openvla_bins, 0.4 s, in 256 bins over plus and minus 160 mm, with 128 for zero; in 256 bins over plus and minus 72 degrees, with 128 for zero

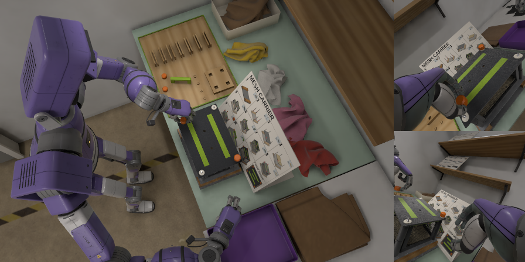R 110 263 1155, 14 -21 97, 52 -81 -26, 34, tips 15 23 124, 24 71 125, 6 71 125, -10 40 66. L -55 -45 1292, 5 34 94, -99 11 1, 18, tips 15 -31 124, 24 -64 125, 7 -63 125, -10 -43 56. Base. Camera 1414, -5 -35 -94

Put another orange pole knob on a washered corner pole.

128 128 128 128 128 128 89 128 128 128 128 128 128 128 128 128 128 128 128 154 194 105 128 129 131 8 128 128 128 128 128 128 128 128 128 128 128 128 128 128 128
